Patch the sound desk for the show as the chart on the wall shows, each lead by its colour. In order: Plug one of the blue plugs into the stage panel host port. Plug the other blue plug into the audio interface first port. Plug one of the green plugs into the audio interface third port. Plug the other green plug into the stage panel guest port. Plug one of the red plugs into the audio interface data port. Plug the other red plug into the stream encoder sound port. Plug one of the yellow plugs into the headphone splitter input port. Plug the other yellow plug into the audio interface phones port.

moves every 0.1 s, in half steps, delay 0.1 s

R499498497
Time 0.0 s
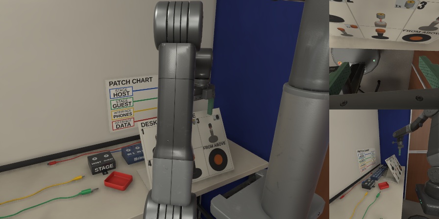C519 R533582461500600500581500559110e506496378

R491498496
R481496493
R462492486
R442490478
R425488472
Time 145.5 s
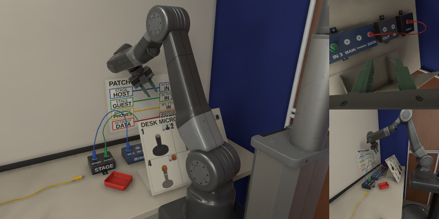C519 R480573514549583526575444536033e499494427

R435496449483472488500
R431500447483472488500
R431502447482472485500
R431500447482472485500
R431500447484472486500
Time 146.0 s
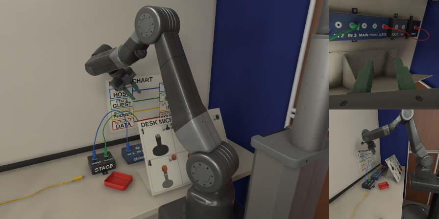C519 R462573501552581527554444563033e490496422

R433500448484472486500
R432502450482472485500
R432502450483472488500
R433502448483472488500
R433502448484472486500
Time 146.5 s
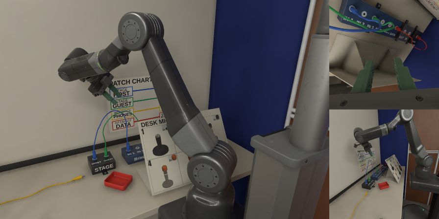C519 R443573487555578529527450582033e479500418

R432506450482472485500
R436512451482472485500
R443522456482472485500
R448532459482474485500
R453540463482474484500
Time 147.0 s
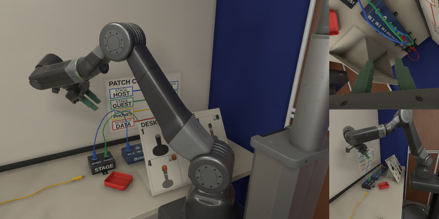C519 R425577474558575531497463593033e466508414

R457548464482474484500
R459550465480474483500
R460550468480476483500
R460552468482476484500
R463552466482476484500
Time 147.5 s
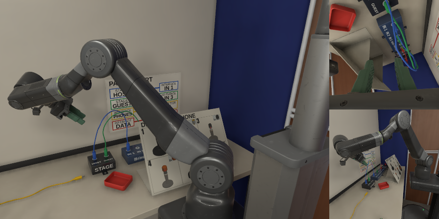C519 R412590465563571533470483594033e453520410

R466552470484478484500
R470554475485480487500
R480558483491486490500
R493562489494492492500
R499566496497496495500
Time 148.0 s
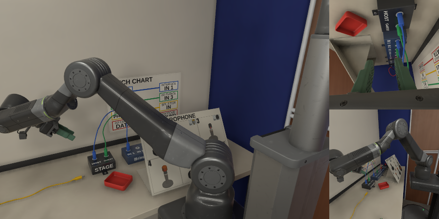C519 R404606458566566536453499588033e444532408

R501566498501498498500
R503566499503500499500
R504564499503500497500
R504564499
R504562499501500498500
